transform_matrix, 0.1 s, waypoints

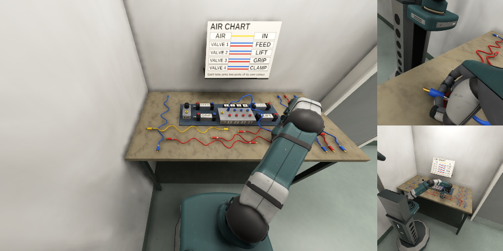R 415 -346 855, -36 -19 -92, -34 94 -6, 0, tips 17 35 105, 19 57 107, 6 44 64. Base. Head 0 49. Camera 19 172 1473, 66 0 -75, -1 -100 0
matrix: -0.871 -0.339 -0.357 0.415 -0.289 0.939 -0.186 -0.346 0.398 -0.058 -0.916 0.855; gripper: 0.000; thumb: 0.017 0.035 0.105; index: 0.019 0.057 0.107; middle: 0.006 0.044 0.064
base: 0.000 0.000 0.000
head: -0.007 0.849

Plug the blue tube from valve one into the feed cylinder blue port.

matrix: -0.870 -0.340 -0.357 0.415 -0.290 0.939 -0.188 -0.346 0.399 -0.060 -0.915 0.880; thumb: 0.021 0.055 0.093; index: 0.023 0.037 0.093; middle: 0.006 0.044 0.063
base: 0.000 0.000 -0.001
head: -0.020 0.853
